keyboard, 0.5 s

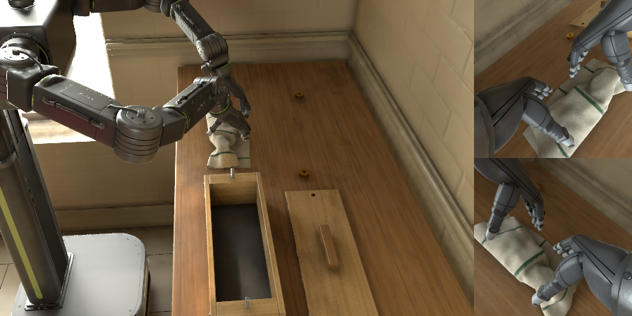R -32 834 1167, -28 94 18, 93 22 30, 81, tips 12 -11 103, 18 89 104, 3 89 105, -11 90 102, -24 88 86. L -29 833 1262, -26 94 -21, -96 -23 17, 81, tips 13 10 103, 18 -89 104, 3 -90 105, -11 -90 102, -24 -88 86. Base. Camera 893, 0 62 78, 100 0 0

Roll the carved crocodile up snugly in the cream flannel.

R> f18 s2 j1 L> d2 f19 w1
